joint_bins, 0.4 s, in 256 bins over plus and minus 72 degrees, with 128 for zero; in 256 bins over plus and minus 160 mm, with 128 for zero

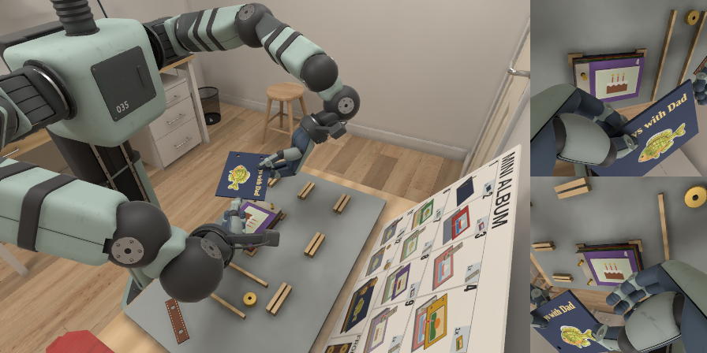R joints 112 45 44 82 23 -70 51, 485 -157 159, -30 95 4, -7 2 -100, 22, tips 13 22 104, 17 56 105, 3 56 105, -10 56 102. L joints 102 2 53 49 46 -85 25, 478 -43 164, -73 -68 0, 0 0 100, 0, tips 13 -34 104, 18 -45 106, 4 -45 105, -10 -43 103. Torso joints 752. Base. Camera 709 -464 534, -37 68 -63, 91 42 -8

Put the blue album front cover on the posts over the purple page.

123 128 137 134 128 133 139 54 128 129 128 128 128 128 128 127 128 128 128 128 128 128 128 128 128 128 128 0 128 128 128 128 128 128 128 128 128 128 128 128 128 128 128 128
